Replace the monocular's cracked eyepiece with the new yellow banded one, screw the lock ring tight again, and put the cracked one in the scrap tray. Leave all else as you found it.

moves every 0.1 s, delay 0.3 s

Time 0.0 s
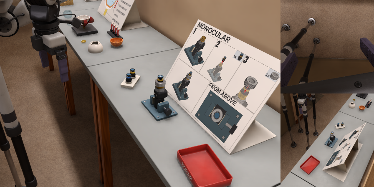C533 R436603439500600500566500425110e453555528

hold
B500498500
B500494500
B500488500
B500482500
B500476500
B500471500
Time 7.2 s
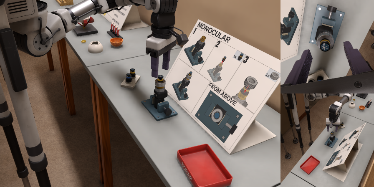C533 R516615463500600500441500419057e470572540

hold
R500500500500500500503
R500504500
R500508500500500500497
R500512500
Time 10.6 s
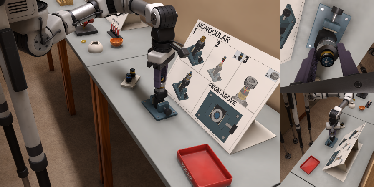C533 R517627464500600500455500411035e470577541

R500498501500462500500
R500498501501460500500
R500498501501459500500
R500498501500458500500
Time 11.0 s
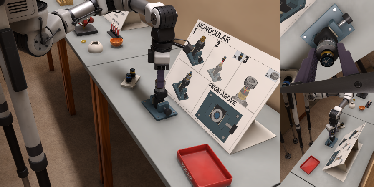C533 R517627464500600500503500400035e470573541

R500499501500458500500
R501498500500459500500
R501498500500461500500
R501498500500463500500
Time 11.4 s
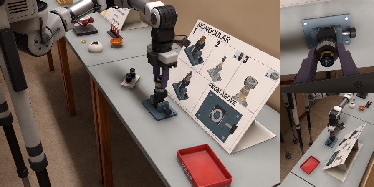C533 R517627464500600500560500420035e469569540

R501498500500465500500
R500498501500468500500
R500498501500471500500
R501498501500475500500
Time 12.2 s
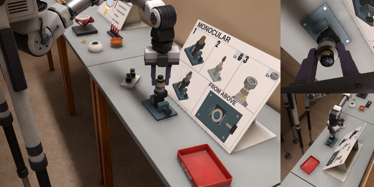C533 R517627464500600500600500509035e467561539

R501498501500491500500e502509502
R501498501500481500500e503510502
R501498500500474500500
R501498500500470500500
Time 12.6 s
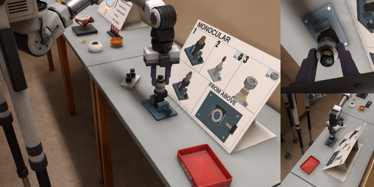C533 R517627464500600500598500520035e466560539

R501498500500467500500e500497499
R501498500500464500500e502507501
R501498500500460500500
R501498500500457500500
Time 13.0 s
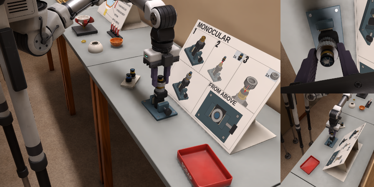C533 R517627464500600500581500559035e467561539

R500498500500456500500e500501500
R500498500500454500500e501506502
R501497500500453500500
R501497500500452500500e499497499
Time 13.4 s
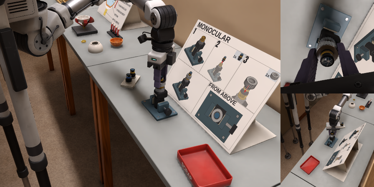C533 R517627464500600500533500594035e467561539

R501497500500452500500e500503501
R501497500500453500500
R501497500500455499500e499496500
R501497501500457499500e500504502
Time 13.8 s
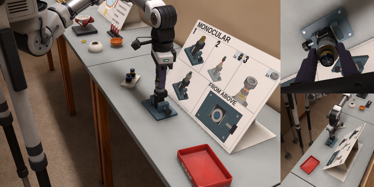C533 R517627464500600500473500596035e467561539

R501496501500459500500
R500496501500461500500e498492498
R501496500501464499500
R501496500501468500500
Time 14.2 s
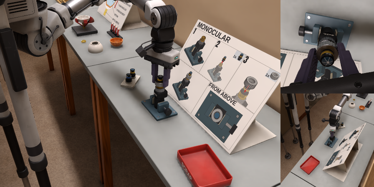C533 R517627464500600500419500558035e467562539

R501496500500473500500
R500496500500477500500
R500496500500486500500
hold
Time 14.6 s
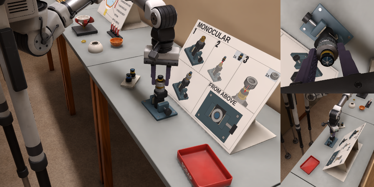C533 R517626464500600500400500509035e466558538

hold
R501497500
R501498500500500500516
hold
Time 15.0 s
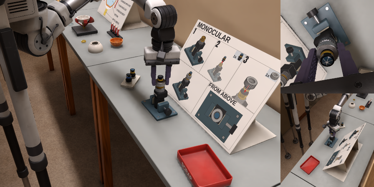C533 R517626464500600500401500487035e466556537

hold
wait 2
R499501500
R499501500500502500500
R500501500500511500500
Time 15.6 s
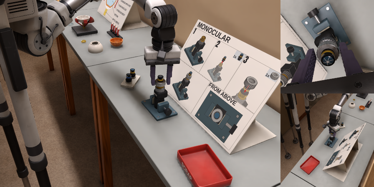C533 R517626464500600500401500487049e466556537

R500500501500523500500
R500500501500537500500e503515504
R500500500500548500500
R500501500500552500500
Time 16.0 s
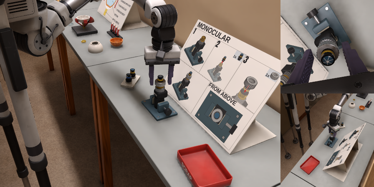C533 R517626464500600500400500498051e466557538

R500500500500553500500
R499500500500554500500
R500500500500554500500
R500501500500553500500
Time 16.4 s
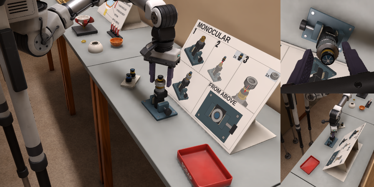C533 R517626464500600500417500555051e467563539

R500500500500553500500e503516502
R500500500500554500500
R500500500500554500500
R500500500500553500500
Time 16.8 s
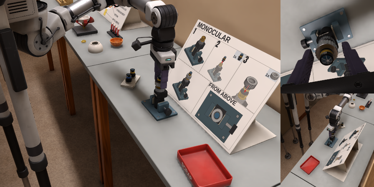C533 R517626464500600500481500598051e469569540

R500500500500553500500
R500500500500553500500
R500500500500553500500
R500500500500554500500
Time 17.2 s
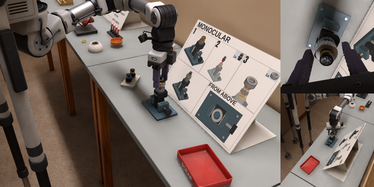C533 R517626464500600500557500582051e470574541

R499500500500554500500
R499500500500553500500
R500500500500553500500
R501500500500554500500e500497500
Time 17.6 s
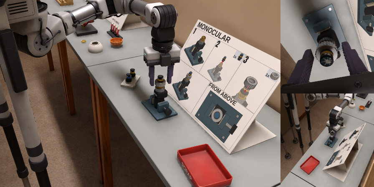C533 R517626464500600500599500516051e471578541

R501500500500554500500
R500499500500553500500
R500500500500553500500
R501500500500553500500
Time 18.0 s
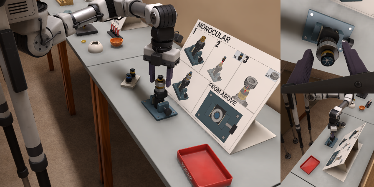C533 R517626464500600500580500440051e471581541

R500500500501553500500e499491500
R499500500501554500500e498488500
R500499500500552500500
R500500501500542500500
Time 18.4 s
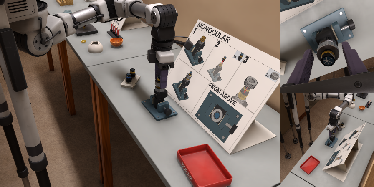C533 R517626464500600500514500401051e471583541

R500500501500530500500
R500500500500517500500
hold
hold
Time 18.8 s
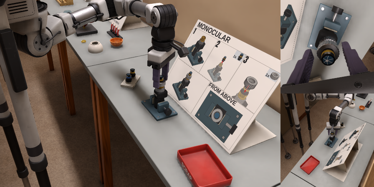C533 R517626464500600500444500417051e471581541

R500500500500499500460
R500500500500500500460
R500500500500500500460
hold
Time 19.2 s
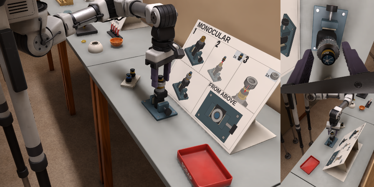C533 R517626464500600500432500427051e471582541

R500500501500500500462
R501500501
hold
hold
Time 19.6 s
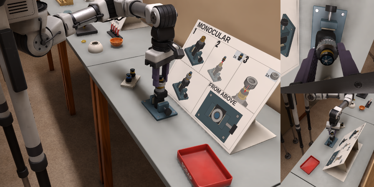C533 R517626464500600500432500426035e471582541

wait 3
R501500501500488500500
R501500501500475500500
R501500501500462500500
R501499501500452500500
R501499501500447500500
